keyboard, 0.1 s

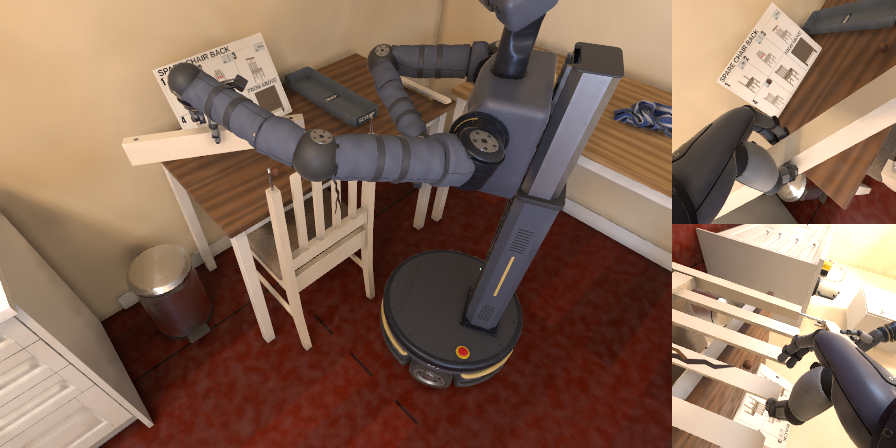R 23 751 927, -59 43 68, -76 0 -65, 50, tips 15 14 124, 24 80 125, 7 80 125, -10 40 66, -22 39 59. L -312 591 855, 0 100 0, 21 0 -98, 24, tips 14 -27 124, 24 -66 125, 6 -66 125, -10 -43 56, -22 -42 51. Base. Camera 1641, -2 74 67, 100 2 0

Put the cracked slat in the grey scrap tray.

R> d1 f28 s2 i2 j2 x1 L> x15
